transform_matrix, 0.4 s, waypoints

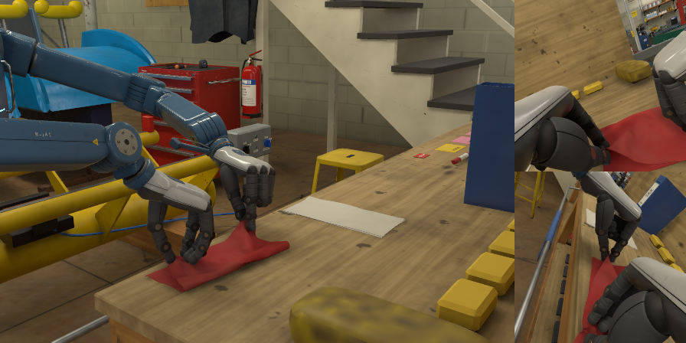R 639 -354 882, 4 2 -100, 93 36 4, 12, tips 21 36 176, 30 69 177, 6 69 177, -18 70 173, -39 73 155. L 781 -262 902, 6 -45 -89, -67 64 -37, 0, tips 18 -58 178, 24 -75 179, 9 -64 89, -15 -61 79, -31 -60 72. Camera 681 -1381 1345, 10 96 -28, 99 -11 -1
right matrix: -0.362 0.932 0.035 0.639 0.932 0.361 0.019 -0.354 0.005 0.040 -0.999 0.882; gripper: 0.012; thumb: 0.021 0.036 0.176; index: 0.030 0.069 0.177; middle: 0.006 0.069 0.177; ring: -0.018 0.070 0.173; little: -0.039 0.073 0.155
left matrix: -0.736 -0.674 0.060 0.781 -0.623 0.640 -0.449 -0.262 0.265 -0.368 -0.891 0.902; gripper: 0.000; thumb: 0.018 -0.058 0.178; index: 0.024 -0.075 0.179; middle: 0.009 -0.064 0.089; ring: -0.015 -0.061 0.079; little: -0.031 -0.060 0.072

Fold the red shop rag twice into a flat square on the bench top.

right matrix: -0.361 0.931 0.050 0.640 0.932 0.361 0.025 -0.354 0.005 0.055 -0.998 0.878; gripper: 0.000; thumb: 0.024 0.062 0.170; index: 0.028 0.058 0.173; middle: 0.006 0.064 0.174
left matrix: -0.736 -0.675 0.060 0.781 -0.623 0.640 -0.450 -0.262 0.265 -0.368 -0.891 0.901; thumb: 0.023 -0.083 0.169; index: 0.027 -0.054 0.171; middle: 0.009 -0.064 0.090; little: -0.031 -0.059 0.073
